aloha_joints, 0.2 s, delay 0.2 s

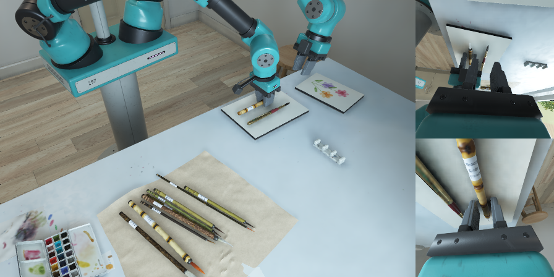R joints -37 74 72 -14 40 -35, 640 234 777, 2 17 -99, -99 12 0, 26. L joints 7 47 78 -2 57 -103, 696 335 879, -4 -32 -95, 99 -12 0, 26. Camera 1169 -496 1445, -54 47 -70, 67 75 -1
[0.128, 0.822, 1.367, -0.029, 0.988, -1.792, 0.28, -0.637, 1.290, 1.259, -0.246, 0.698, -0.619, 0.27]

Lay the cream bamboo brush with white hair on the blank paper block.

[0.128, 0.822, 1.366, -0.029, 0.988, -1.792, 0.28, -0.643, 1.270, 1.261, -0.240, 0.717, -0.620, 0.27]
